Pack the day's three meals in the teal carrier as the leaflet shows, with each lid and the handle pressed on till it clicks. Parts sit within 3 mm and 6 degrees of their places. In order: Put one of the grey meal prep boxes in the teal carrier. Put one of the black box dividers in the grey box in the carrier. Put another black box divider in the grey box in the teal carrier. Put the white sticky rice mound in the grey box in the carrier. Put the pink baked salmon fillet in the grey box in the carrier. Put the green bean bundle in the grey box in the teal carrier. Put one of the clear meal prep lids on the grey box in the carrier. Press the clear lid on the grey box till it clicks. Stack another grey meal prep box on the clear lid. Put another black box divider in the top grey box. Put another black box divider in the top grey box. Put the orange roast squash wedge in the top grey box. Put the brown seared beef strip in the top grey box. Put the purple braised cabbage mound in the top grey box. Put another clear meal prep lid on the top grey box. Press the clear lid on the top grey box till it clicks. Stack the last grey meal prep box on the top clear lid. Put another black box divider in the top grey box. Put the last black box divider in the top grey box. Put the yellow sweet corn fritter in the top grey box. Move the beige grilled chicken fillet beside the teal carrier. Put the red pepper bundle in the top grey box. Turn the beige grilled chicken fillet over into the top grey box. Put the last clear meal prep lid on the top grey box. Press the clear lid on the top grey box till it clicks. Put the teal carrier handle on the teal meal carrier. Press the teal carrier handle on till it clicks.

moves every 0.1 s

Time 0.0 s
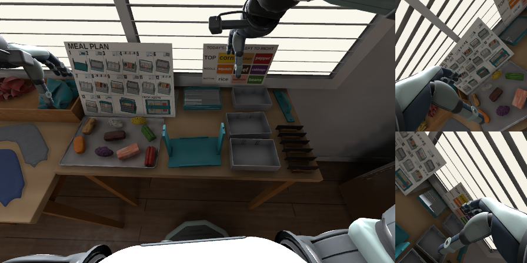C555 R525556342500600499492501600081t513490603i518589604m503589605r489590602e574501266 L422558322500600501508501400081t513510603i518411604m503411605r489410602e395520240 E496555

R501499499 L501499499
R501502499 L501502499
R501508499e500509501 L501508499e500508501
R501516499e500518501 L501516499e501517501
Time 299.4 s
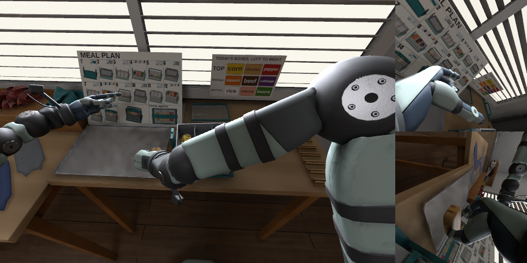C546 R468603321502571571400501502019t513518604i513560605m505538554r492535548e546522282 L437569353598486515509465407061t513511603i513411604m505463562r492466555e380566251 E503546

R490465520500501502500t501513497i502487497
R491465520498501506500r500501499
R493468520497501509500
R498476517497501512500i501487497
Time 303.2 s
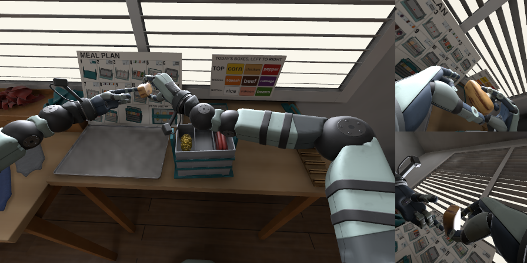C546 R465565356425544550472411537018t513518604i512559605m505538553r492536547e574556300 L453566355598485515509465407061t513511603i513411604m505463562r492466555e383563257 E503546

L518496500
L515496501
L513497500500499500500t500499501i500507502
L509497499t500495501i500510501
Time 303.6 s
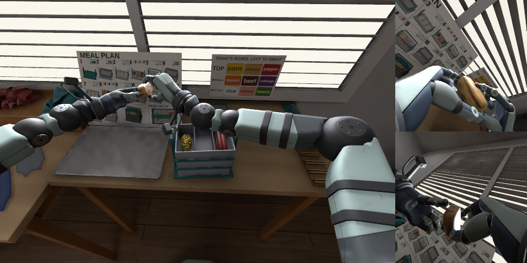C546 R465565356425544550472411537018t513518604i512559605m505538553r492536547e574556300 L459565356598485515509465407060t513510603i513412604m505463562r492466555e384561260 E503546

L505498499i500509501
L503498499t500495501i500501501
Lt500499501i500502501
Lt500497501i500510501m500500499
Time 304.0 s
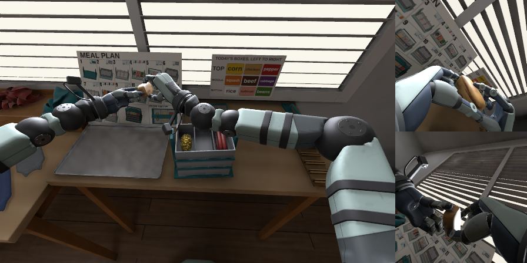C546 R465564356425544550472411537018t513518604i512559605m505538553r492536547e574556300 L460564356598484516509465407055t512507604i513415605m505463562r492466555e384560261 E503546

Lt500493502i500517501m500500497r500500498
Lt500488502i500519501
Lt500487503i501516502m500500497r500500497
Li501516501m500500497
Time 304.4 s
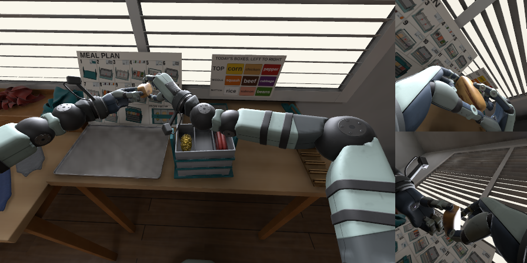C546 R465564356425544549472411537018t513518604i512559605m505538553r492536547e574556300 L460564356598485516510465407052t512506605i512419605m505463559r492466553e384560261 E503546

Lr500500498
Rt499510498i501490498 Lm500500497r500500498
Rt500503500i501497500 Lr500500498
Rt500499500i500501500
Lm500500498r500500498
Rt500499500i500501500
Ri500501500
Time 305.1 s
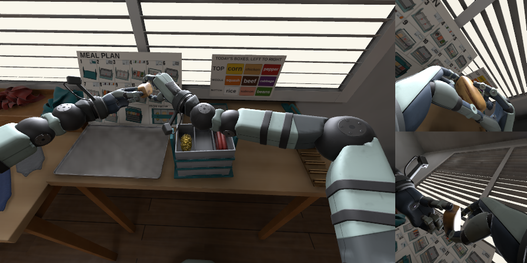C546 R465565356425544550472411537021t513516604i512561606m505538553r492536547e574556300 L460564356598485516509465407053t512506604i512419605m505463554r492466549e384560261 E503546

Rt500497500i500503500 Lm500499498r500499498
Rt500493500i500508500m500499503r500499502
Rt500491500i500510500m500500505r500499504
Rt500492500i500509500m500500505r500499504
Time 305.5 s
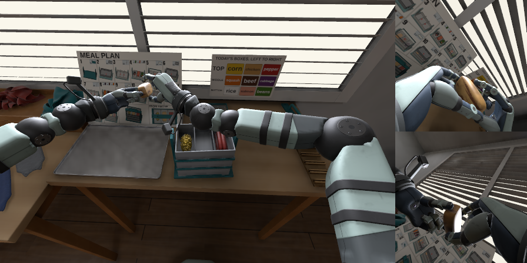C546 R465565356425544550472411537030t513510605i512568606m505537556r492535549e574556300 L460564356598485516509465407053t512507604i512419605m505462553r492465547e384560261 E503546

Rm500500505r500499505 Lr499499500
Ri500502500m500499504r500499504
Rm500499504r500499504
hold
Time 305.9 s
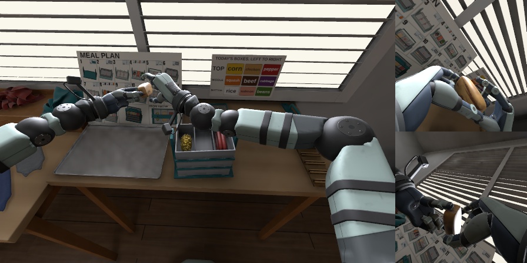C546 R465565356425544550472411537037t513506605i512573606m505536562r492534554e574556300 L460564356598485516509465407053t512507604i512419605m505462553r491464547e384560261 E503546

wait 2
R502498498
R509494493
R517490488
R522488484
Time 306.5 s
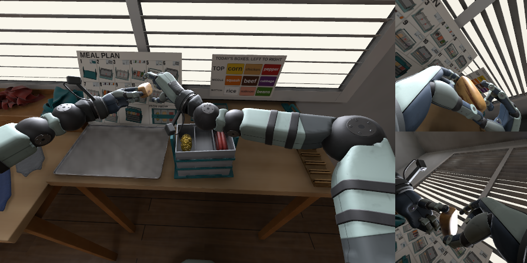C546 R468563354425544550472411537037t513505605i512573606m505536562r492534555e578554298 L460564356598484516509465407053t512507604i512419605m505462553r491464547e385560261 E503546

R525487484499501499500 L502499498500500501500
R533491487496504497500 L505500496500501505500
R541495491492507496500e534487480 L509501494501502509500
R547498494489510494500e534485476 L514501492501503514500e504493505
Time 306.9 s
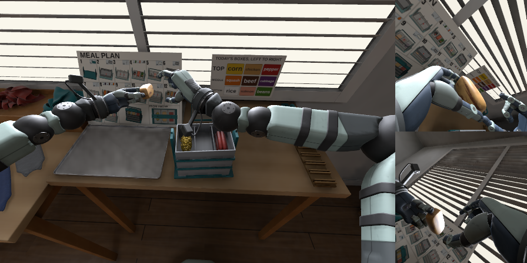C546 R482559349430550551471415544037t513505605i512573606m505536562r492534555e591549292 L462565355599491514510466407053t512507604i512419605m505462553r491464547e385559261 E503546

R549500496487511493500 L517502491501504517500
R548501497487511493500 L518502490502504518500
R548502497486511493500 L518502490502504519500
R548502497486512493500 L518502490502503519500
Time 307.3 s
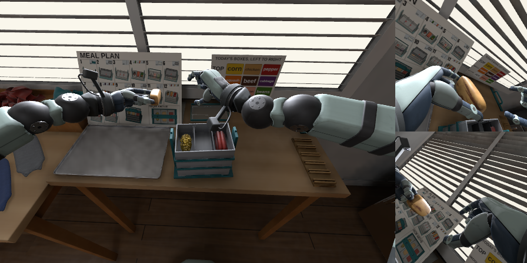C546 R503561349444566550472428563037t513505605i512573606m505536562r492534555e602541280 L469567351598517509513471405053t512507604i512420605m505462553r491464547e387554263 E503546

R549501497486512492500 L518502490502503519500
R548501497487511492500e513490478 L519503490501504519500
R549502498487512492500e511492481 L519503490501504519500
R549503498486512493500e507492483 L519503490502504519500
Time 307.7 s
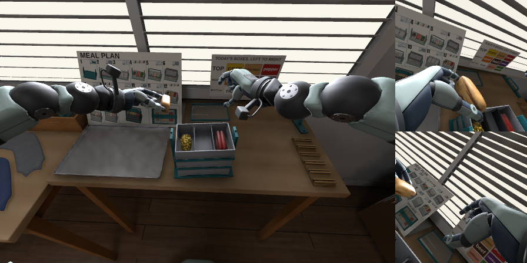C546 R524562348460580544477445580037t513505605i512573606m505536562r492534555e608536270 L477569348590543504516476404053t512507604i512420605m505462553r491464547e392544267 E503546

R548502498486512493500e505491484 L519503490502504519500
R547502498487511492500e503492487 L519503490501504519500
R547501498487511492500e501492490 L519502490501503518500
R548502498486511493500e499493493 L519502490502503518500
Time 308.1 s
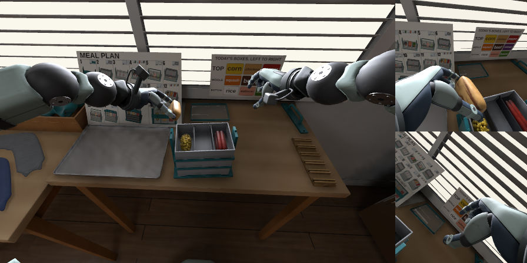C546 R545563348476592532486464592037t513505605i512573606m505536562r492534555e611533263 L484572344575566501517482403053t512507604i512420605m505462553r491464547e402533271 E503546

R548503498486512493500e497492495 L519503490502504519500
R547502498487512492500e495492498 L519504490502504519500
R547502498487511492500 L519503490502504518500
R546503498487511493500e490488500 L518503489501504518500
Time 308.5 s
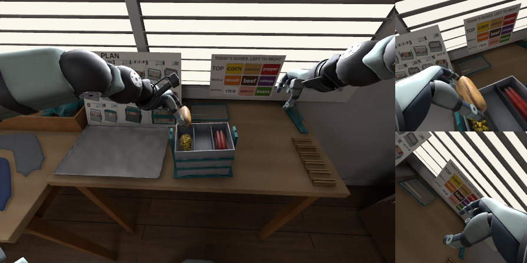C546 R566565347490598515500484599037t513505605i512573606m505536562r492534555e609530261 L492574340554584499515489402053t512507604i512420605m505462553r491464547e416521274 E503546

R544503498487511493500e487484500 L519504489501504519500
R536501498490509494500e486485501 L519504490502504519500
R525500499493506495500e488488501 L519504490502503518500
R513500499496503497500e492493502 L519504489502503518500
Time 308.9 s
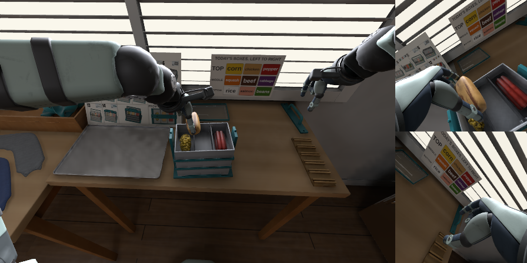C546 R582566347500600501512499599037t513505605i512573606m505536562r492534555e604524261 L499577336528596498512495401053t512507604i512420605m505462553r491464547e434513274 E503546

Re496497502 L519504489502504518500
L518505489501504518500
L517506490501503517500
L512510493501503513500
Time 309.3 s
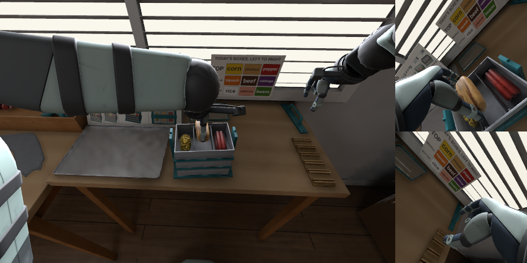C546 R583566347501600499513500599037t513505605i512573606m505536562r492534555e604523261 L507579332502600499507499400053t512507604i512420605m505462553r491464547e454509272 E503546

L506513496501502507500
L501509498
L498503499500500501500
hold
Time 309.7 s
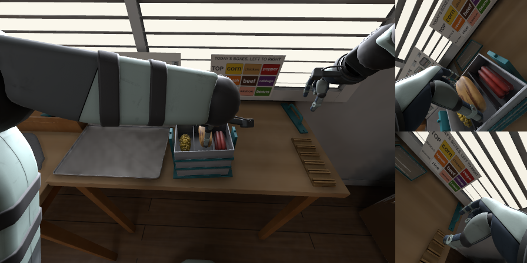C546 R583566347501600500513500599037t513505605i512573606m505536562r492534555e604523261 L508583332495600499506500400053t512507604i512420605m505462553r491464547e460510273 E503546

hold
hold
hold
R498499499 L498500499
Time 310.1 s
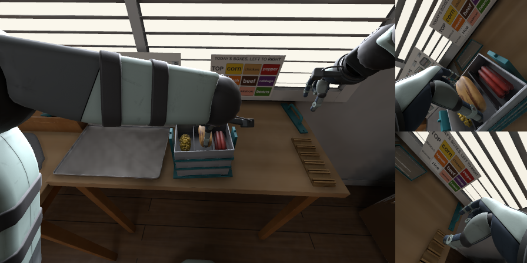C546 R583567347501600500513500599037t513505605i512573606m505536562r492534555e603523261 L508583332494600499506500400053t512507604i512420605m505462553r491464547e460510273 E503546

R497499499 L497500499
R497499499
hold
hold
hold
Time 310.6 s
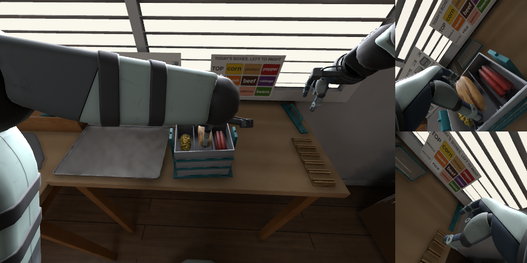C546 R582566347501600500513500599037t513505605i512573606m505536562r492534555e603523261 L508583332494600499506500400053t512507604i512420605m505462553r491464547e459510273 E503546

L497505501
L496511502
L496516501
L497518500
